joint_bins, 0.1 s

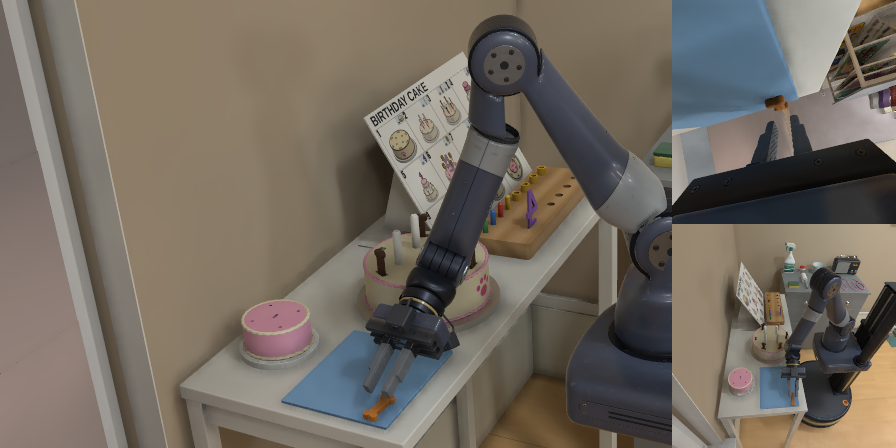R joints -25 43 114 105 54 25, 373 335 884, 6 89 -46, -100 7 0, 21. Torso joints 465. Base. Camera -323 1450 1740, 50 -76 -41, -85 -51 -11

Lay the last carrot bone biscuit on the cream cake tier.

128 133 127 132 130 122 48 128 128 128 128
